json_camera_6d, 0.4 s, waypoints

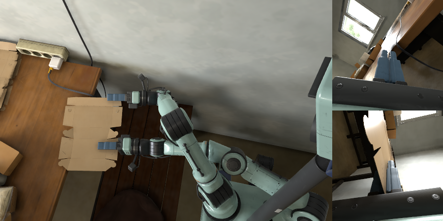R -259 143 1131, -100 -1 2, -1 -36 -93, 5. L -235 -56 1191, -100 -1 -8, -8 -2 100, 4. Camera 1103, -2 -36 -93
{"right": {"position": [-0.259, 0.143, 1.131], "rotation": [-0.018, 0.933, -0.360, -0.013, -0.360, -0.933], "gripper": 0.005}, "left": {"position": [-0.235, -0.056, 1.191], "rotation": [0.011, -1.000, -0.022, -0.082, -0.023, 0.996], "gripper": 0.004}}

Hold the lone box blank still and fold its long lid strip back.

{"right": {"position": [-0.260, 0.143, 1.131], "rotation": [-0.022, 0.933, -0.359, -0.013, -0.360, -0.933], "gripper": 0.000}, "left": {"position": [-0.235, -0.053, 1.177], "rotation": [0.001, -0.920, -0.392, -0.077, -0.391, 0.917], "gripper": 0.000}}
